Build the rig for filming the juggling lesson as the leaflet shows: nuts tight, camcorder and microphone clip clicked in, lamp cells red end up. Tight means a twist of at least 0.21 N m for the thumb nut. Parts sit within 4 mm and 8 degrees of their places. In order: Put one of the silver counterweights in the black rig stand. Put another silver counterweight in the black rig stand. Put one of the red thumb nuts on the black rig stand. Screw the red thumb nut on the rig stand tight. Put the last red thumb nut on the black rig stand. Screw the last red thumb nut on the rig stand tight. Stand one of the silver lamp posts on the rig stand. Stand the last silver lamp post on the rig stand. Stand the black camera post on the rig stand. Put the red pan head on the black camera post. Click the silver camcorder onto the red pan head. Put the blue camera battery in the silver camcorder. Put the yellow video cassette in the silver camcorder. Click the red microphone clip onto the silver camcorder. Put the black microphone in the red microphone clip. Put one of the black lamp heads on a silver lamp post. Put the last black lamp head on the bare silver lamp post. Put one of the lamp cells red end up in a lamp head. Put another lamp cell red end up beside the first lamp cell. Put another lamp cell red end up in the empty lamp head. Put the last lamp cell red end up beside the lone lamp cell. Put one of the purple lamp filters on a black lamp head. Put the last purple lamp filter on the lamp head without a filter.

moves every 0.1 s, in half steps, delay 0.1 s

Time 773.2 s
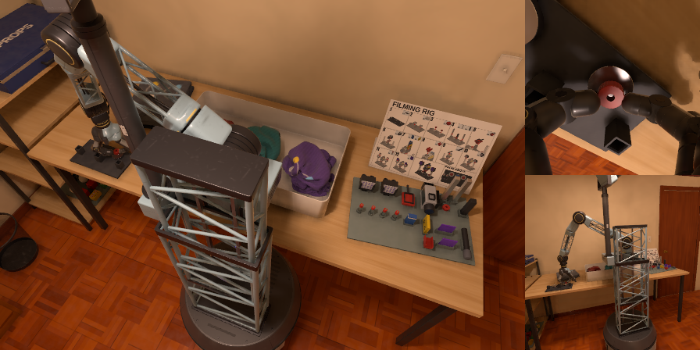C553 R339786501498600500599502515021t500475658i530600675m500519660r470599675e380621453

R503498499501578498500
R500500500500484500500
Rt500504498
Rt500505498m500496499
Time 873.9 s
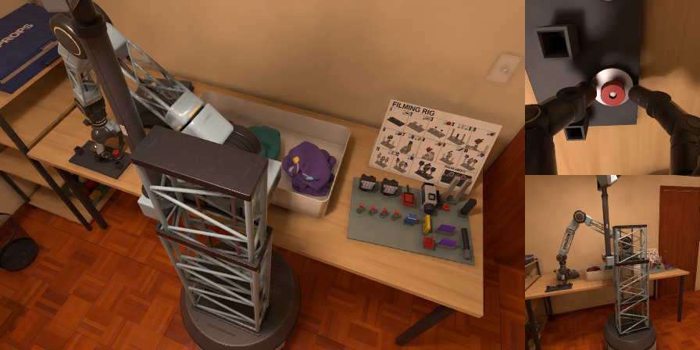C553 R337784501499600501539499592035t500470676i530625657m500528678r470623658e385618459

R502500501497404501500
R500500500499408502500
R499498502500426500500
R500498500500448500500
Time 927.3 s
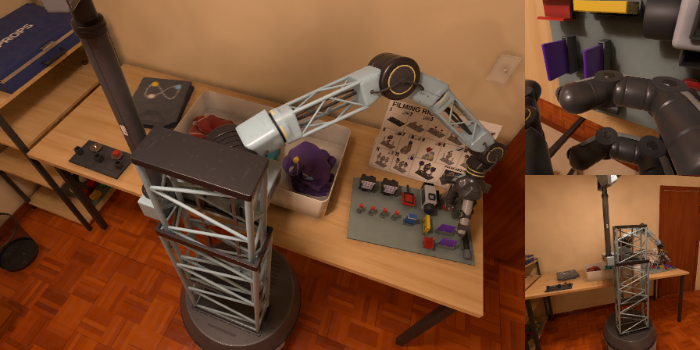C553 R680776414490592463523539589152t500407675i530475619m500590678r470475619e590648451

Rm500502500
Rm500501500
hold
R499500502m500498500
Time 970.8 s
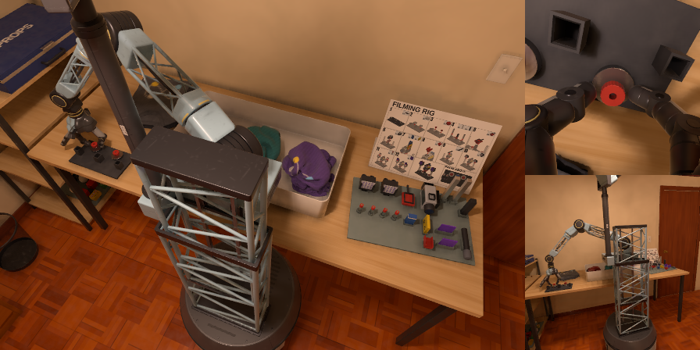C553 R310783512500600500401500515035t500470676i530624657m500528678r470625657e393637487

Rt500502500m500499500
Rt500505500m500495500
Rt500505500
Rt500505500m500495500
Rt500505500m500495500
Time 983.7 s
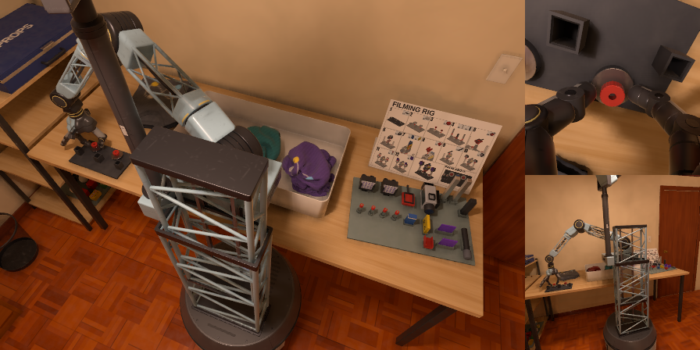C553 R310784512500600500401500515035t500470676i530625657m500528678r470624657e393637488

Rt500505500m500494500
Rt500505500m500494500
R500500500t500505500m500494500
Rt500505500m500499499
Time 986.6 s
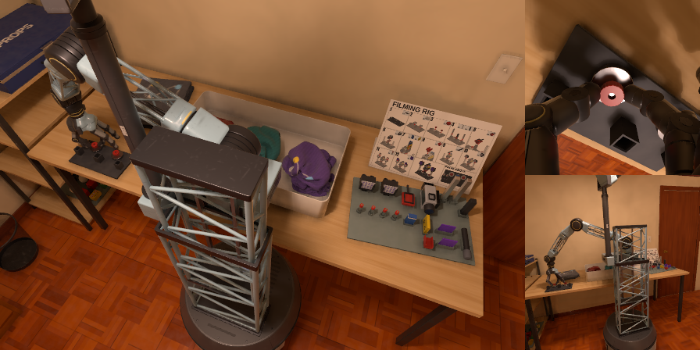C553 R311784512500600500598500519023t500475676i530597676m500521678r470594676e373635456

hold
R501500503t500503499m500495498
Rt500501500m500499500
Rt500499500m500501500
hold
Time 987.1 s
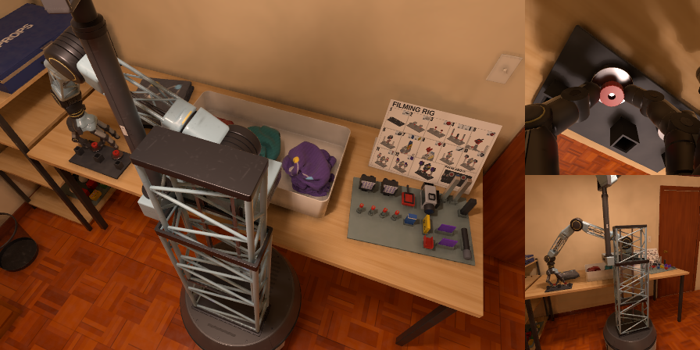C553 R311784512500600501598500519024t500475676i530597676m500522679r470594676e373635456

R502502501t500499500m500501500
Rt500499500i500502499m500502500r500502499
Rt500495500i500503498m500506500r500504498
Rt500494500i500515491m500508500r500514493
R500500500t500496500i500516490m500508500r500522488
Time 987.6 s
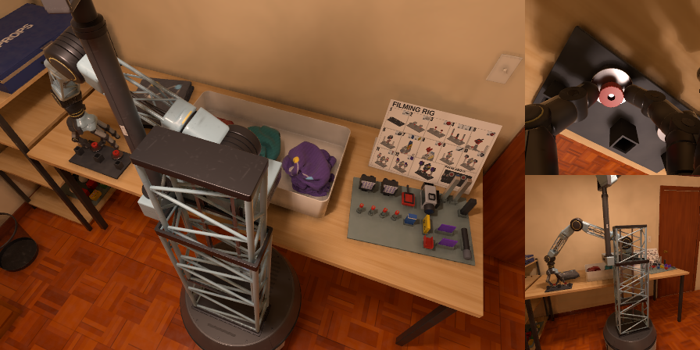C553 R311784513500600501598500519028t500472676i530598675m500523678r470595675e373635456

Rt500499500i500518488r500520488
R500498500500490500500t500501500i500514490m500500499r500514490
R500498500500472500500i500510492m500498500r500508493
R500498500500448500500r500506495
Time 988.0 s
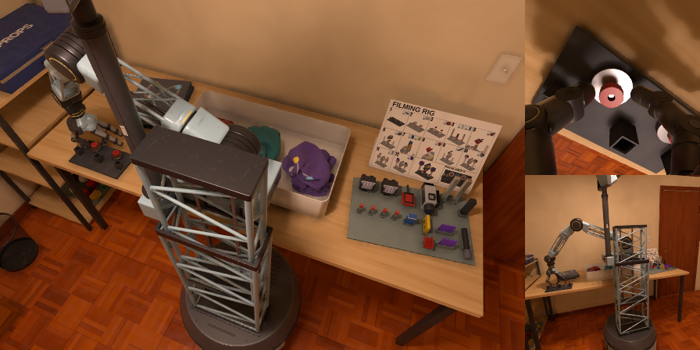C553 R311784513500600501598500521039t500469676i530619662m500530678r470619662e374635456

R498498499500424500500
R500498500500408500500i500504496m500499500
R500498500498402499500
R500500500498402499500
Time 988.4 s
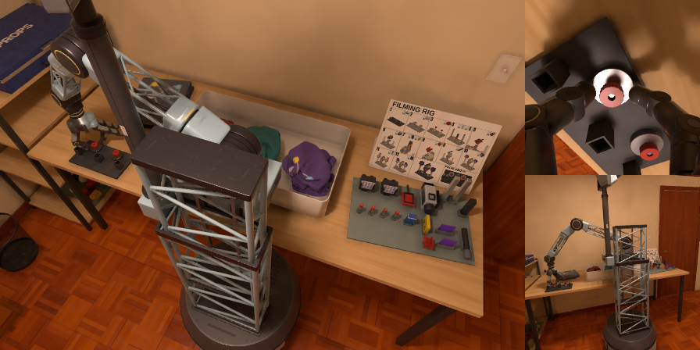C553 R310784513500600501576500565036t500469676i530620661m500529678r470625657e377634462

R500500500497402501500
R503500499499404502500
R502498501500404500500
R501498498500402500500
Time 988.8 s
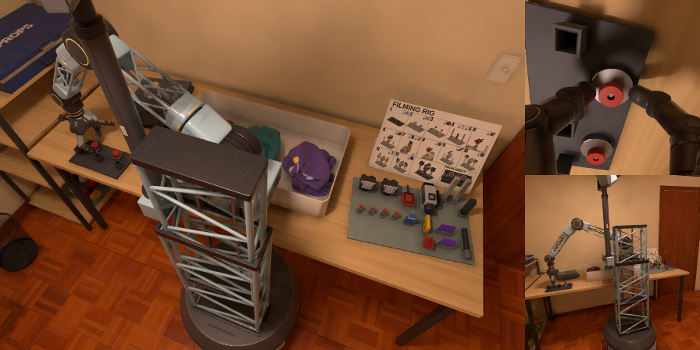C553 R310784513500600500515500599036t500469676i530621660m500528678r470625657e382634470

R500500500500402500500
R502500501498404499500
R503500499498404499500
R501500498500402500500
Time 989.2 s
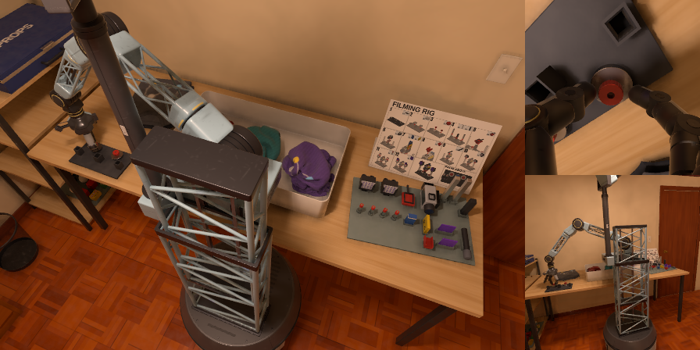C553 R310784513500600500448500585036t500469676i530621660m500528678r470625657e386635478

R501498498499402502500e528510544
R501498498500414500500
R501500503500434500500
R501502498500460500500
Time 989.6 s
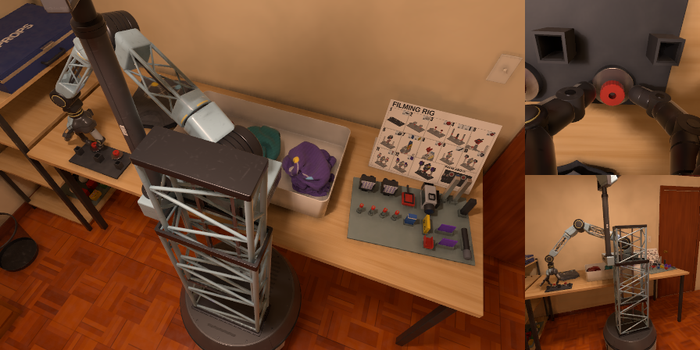C553 R310784513500600500406500533036t500469676i530621660m500528678r470625657e392636486

R500500500500484500500
R502498501500496500500
hold
hold
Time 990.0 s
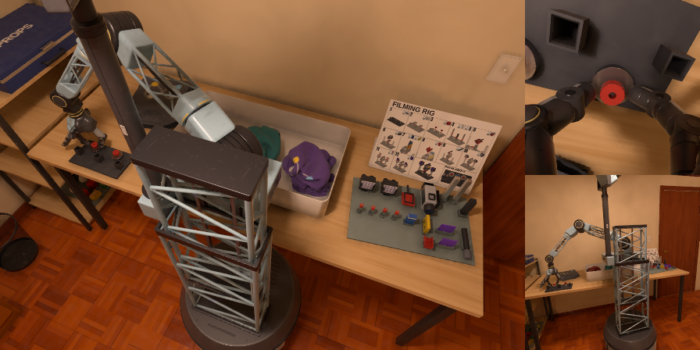C553 R310784513500600500401500515036t500469676i530621660m500528678r470625657e393637488

Rt500504500i500504497m500497500
Rt500506500m500495500
Rm500495500
Rt500505500m500495500
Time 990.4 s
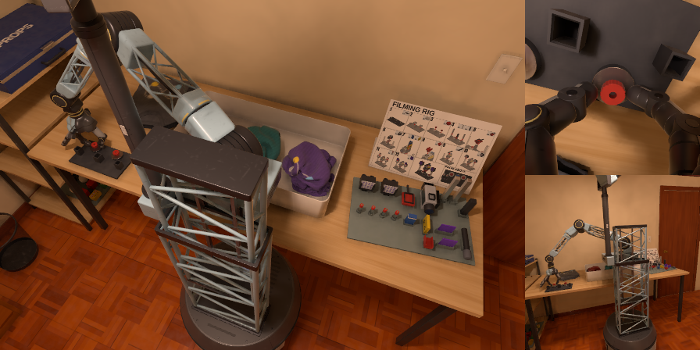C553 R311784513500600500401500515031t500472676i530623658m500526678r470625657e393637488

Rt500505500m500495500
Rt500501500m500499500
Rt500503499i500498501m500495498r500499501
Rt500506497i500494505m500491496r500496504
R500500500500510500500t500507497i500493506m500489496r500491508
R500500500500528500500t500507498i500492506r500491507
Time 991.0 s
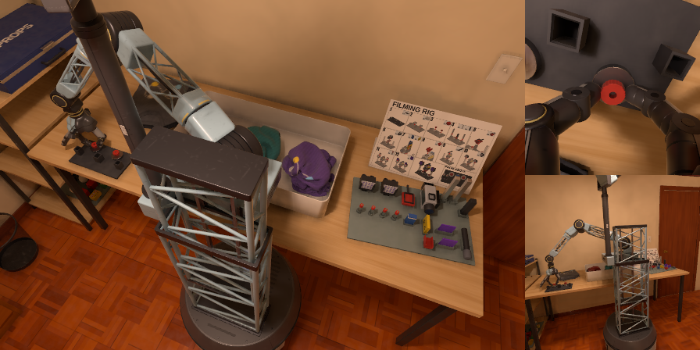C553 R310784513500600500401500515023t500476676i530622659m500522678r470623658e393637488

R501498498500552500500i500492506r500492506
R501498498500576500500i500492506r500492506
R501498498500592500500t500507498i500492505r500492505
R501498498500598500500i500492505r500492505
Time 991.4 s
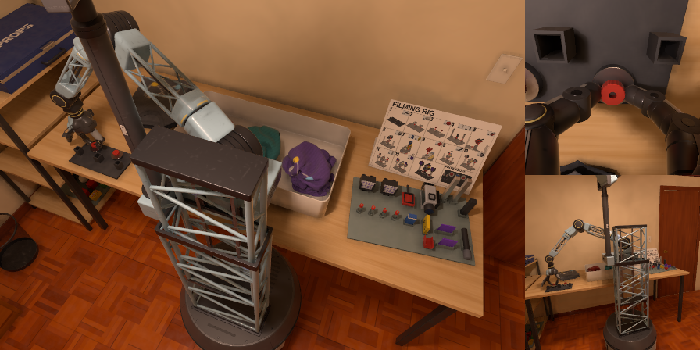C553 R311784513500600500412500548022t500476676i530612667m500522678r470613667e390636484

R500498500500598500500i500492505
R500498500500598500500i500492505r500494503
R499498502502598501500i500492504r500494503
R499498502502598501500
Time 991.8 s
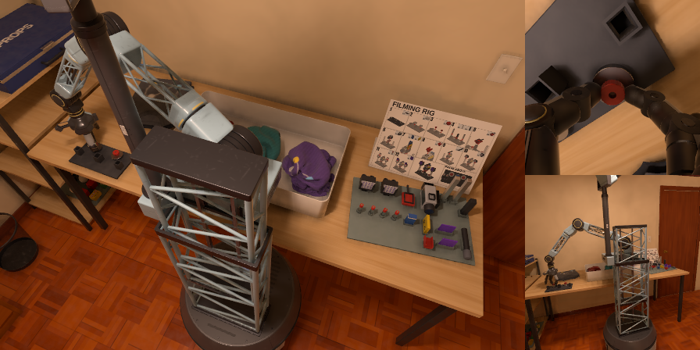C553 R311784512500600499464501593022t500476676i530603673m500522678r470604672e385634477

R497498501500598500500i500496502r500495502
R497498501500598500500i500497501r500495502
R497498501502596501500
R499498502502596501500
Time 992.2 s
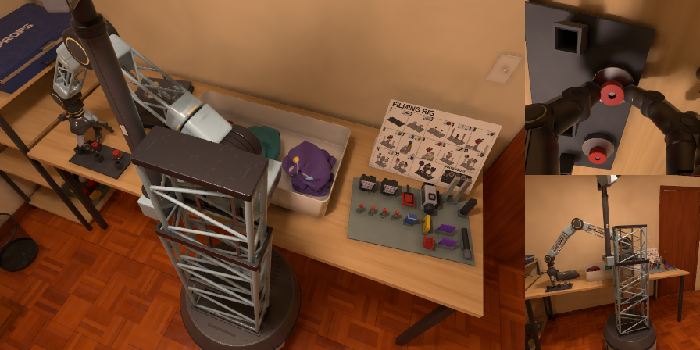C553 R311784512500600499533501594022t500476676i530596676m500521678r470597675e381634469

R499500502502598501500
R499500502500598500500
R499498502500586500500
R501498503501566498500
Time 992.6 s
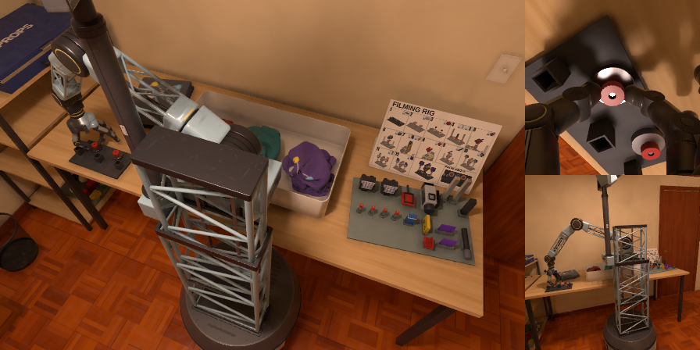C553 R310784512499600500586501550022t500476676i530595676m500522678r470596676e376634460

R501498503501542498500
hold
R501498503502504501500
hold
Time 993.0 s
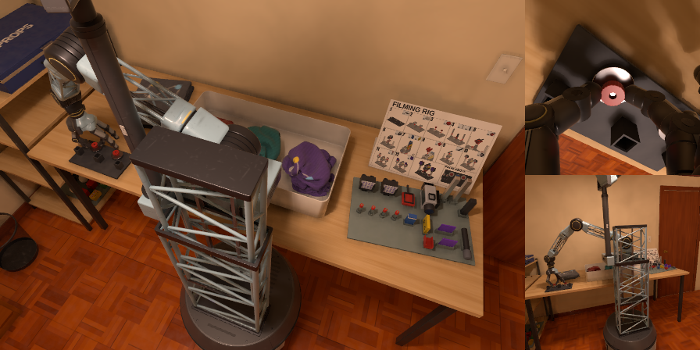C553 R310784512500600500598500519022t500476676i530595676m500522678r470596676e373635456

hold
Rt500504499m500495499
R502498501t500499500m500499500
Rm500501500
Rt500499500
Rt500499500
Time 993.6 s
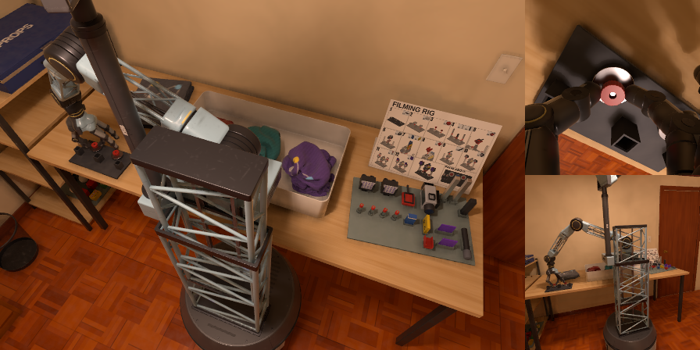C553 R310784512500600501598500519025t500475676i530595676m500524678r470596676e373635456

Rt500499500m500501500
R501500498t500495500i500502499m500504500r500502499
Rt500494500i500515492m500505500r500514492
Rt500496500i500520489m500503500r500520488
Ri500520488r500520488
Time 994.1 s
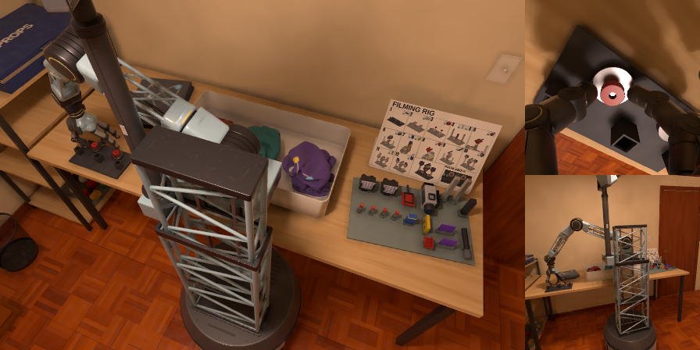C553 R310784512500600501598500519034t500470676i530603672m500527678r470604671e373635456

R502498501500490500500i500514490r500515490
R502498501500472500500i500510492r500509493
R502498501500448500500
R501500498500424500500i500504497
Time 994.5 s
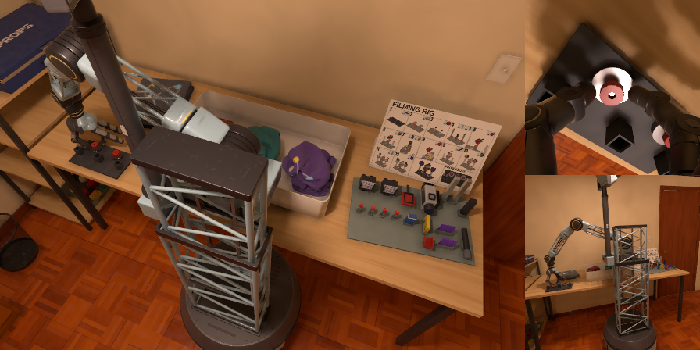C553 R311784512500600501595500532035t500469676i530622659m500528678r470623659e374635457

R500500500500408500500r500501499
R500500500498402499500r500501499
R500500500498402499500i500501499
R500500500500402500500r500502498
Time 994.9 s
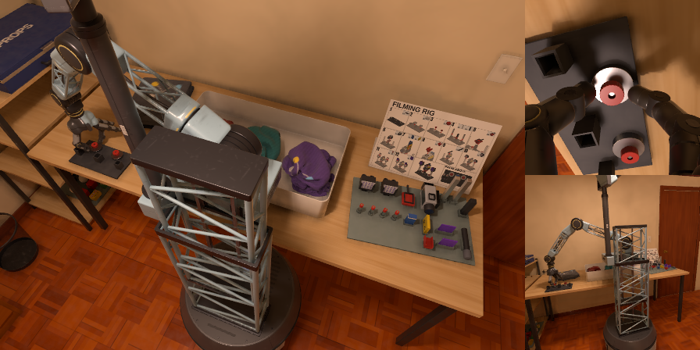C553 R310784512500600500556500583035t500469676i530623658m500528678r470623659e378634464

R500500500499402502500
R502498501500404500500
R502500501498404499500
R501500498498404499500e529506547
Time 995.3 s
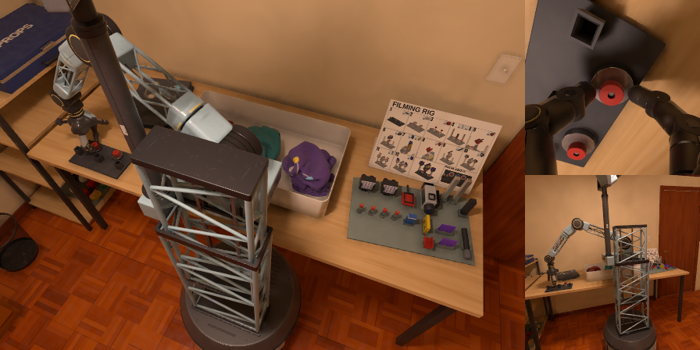C553 R310784512500600500489500599035t500469676i530623658m500528678r470623659e383634472

R503500499500402500500
R502498501500402500500
R501498498498402499500r500503497
R500500500498404499500
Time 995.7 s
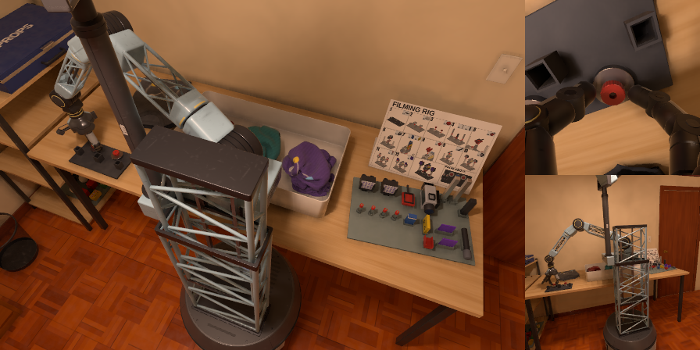C553 R311784512501600500427500568035t500469676i530623658m500528678r470623659e388635480

R500500500499416502500
R500500500499434502500
R502500501500458500500
R502500501
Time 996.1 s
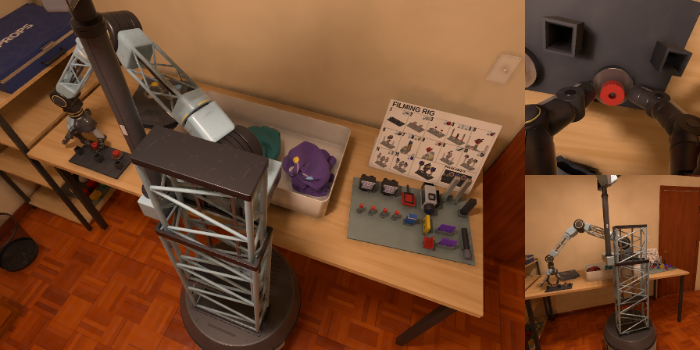C553 R310784512500600500402500519035t500469676i530623658m500528678r470622659e392637487

R500498500500496500500
hold
hold
Rt500505500m500496500r500502498
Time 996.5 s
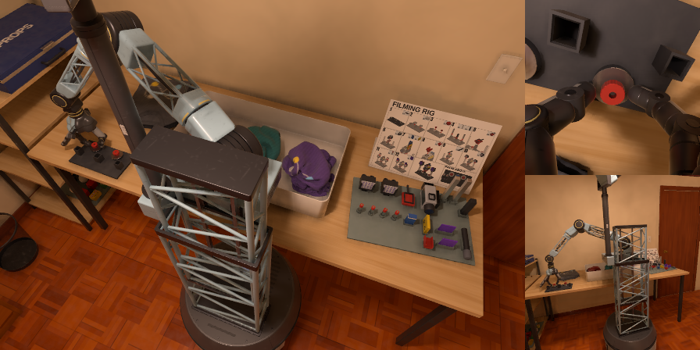C553 R310784513500600500401500515035t500469676i530623658m500528678r470622659e393637488

Rt500506500m500495500
Rt500506500m500495500
Rt500506500m500495500
Rt500503500m500499500
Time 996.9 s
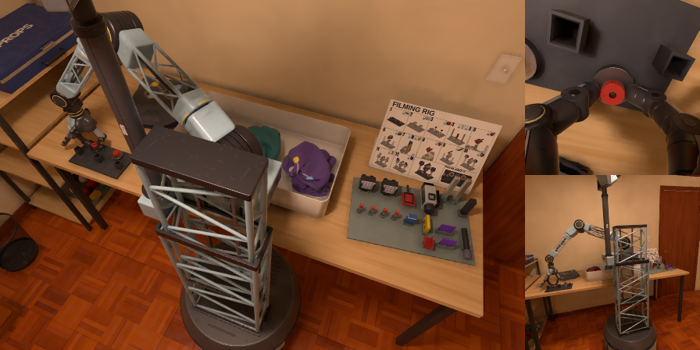C553 R310784513500600500401500515025t500475677i530623658m500523678r470621660e393637488

Rt500504498i500501499m500495498
Rt500506497i500497502m500491496r500499501
Rt500507497i500492506m500489496r500494505
R500500500500510500500i500491507r500492506
R501500498500528500500t500507498i500494504r500491507
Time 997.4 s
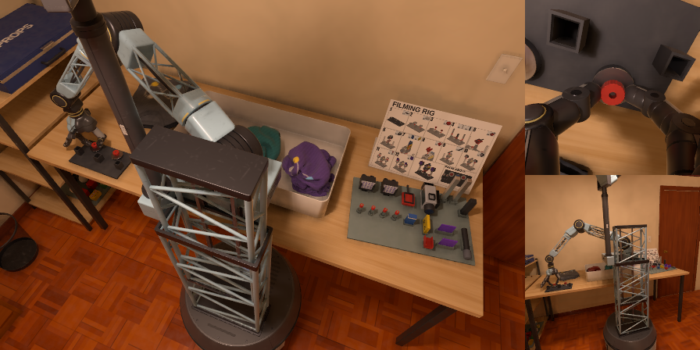C553 R310784513500600500401500516023t500476676i530614666m500522678r470618663e393637488

R501498498500552500500i500498502r500493505
R501498498500576500500r500493504
R501498498500592500500i500501499r500496502
R500498500500598500500r500495503
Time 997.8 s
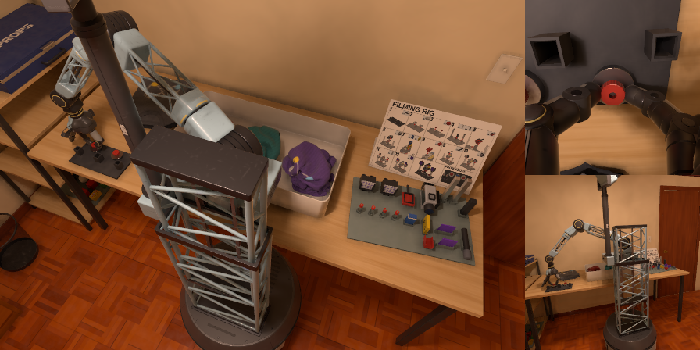C553 R311784512500600500417500555023t500476676i530609670m500522678r470607670e390636484

R500498500500598500500i500497501r500493504
R500498500500598500500i500496502
R500498500500598500500i500494503
R500498500502598501500i500493504r500497501
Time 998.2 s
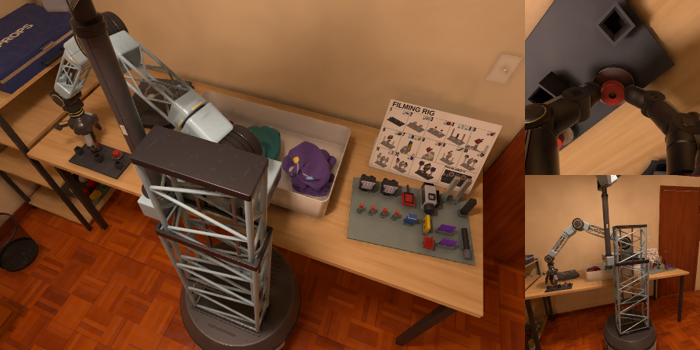C553 R311784512500600499473501596023t500476676i530605672m500522678r470601674e386634477

R500498500502598501500
R500498500500598500500i500495502r500497501
R500498500500596500500r500496502
R500498500501596498500
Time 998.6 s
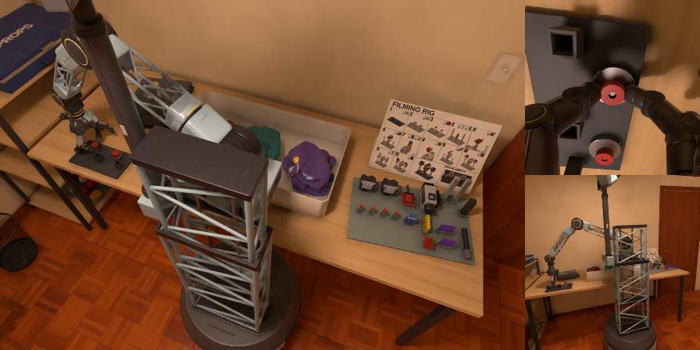C553 R311784512499600499542501591023t500476676i530597675m500522678r470597675e381633469

R500498500501598498500i500498501
R500498500500598500500
R502498501502586501500
R502498501502566501500
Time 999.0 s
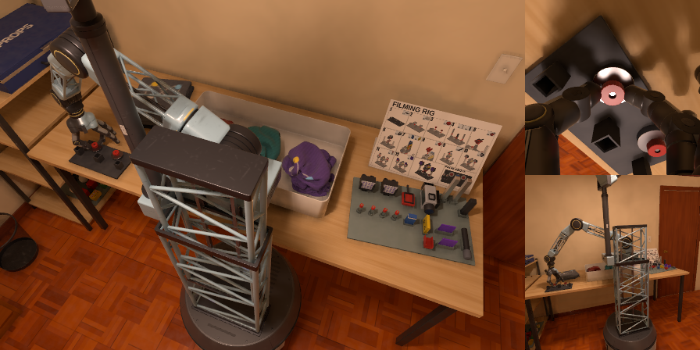C553 R311784512499600500590501543023t500476676i530595676m500522678r470595677e376634461

R502498501500542500500
R502498501500518500500
hold
hold
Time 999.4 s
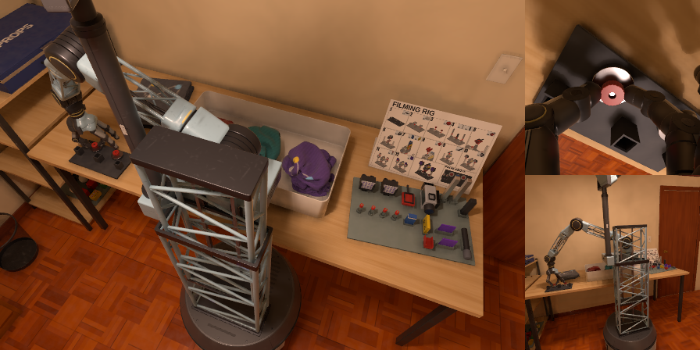C553 R311784512499600500598501519023t500476676i530595676m500522678r470595677e374635456

Rt500506498m500493498
Rt500502499m500498499
Rt500499500m500501500
hold
Rt500499500m500501500
Rt500499500m500501500
Rt500497500m500503500
Rt500496500m500503500
hold
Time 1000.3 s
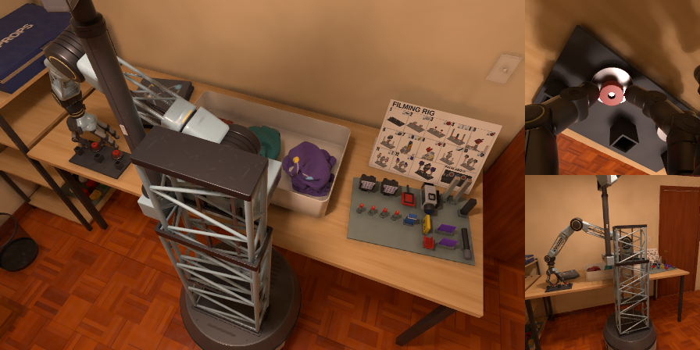C553 R311784512499600500598501519028t500473676i530595676m500524678r470595677e374635456

Ri500515492m500502500r500515492
R500500500500498500500i500517491r500520488
R500500500500482500500i500520487r500520487
R500500500500462500500i500515489m500501500r500516489
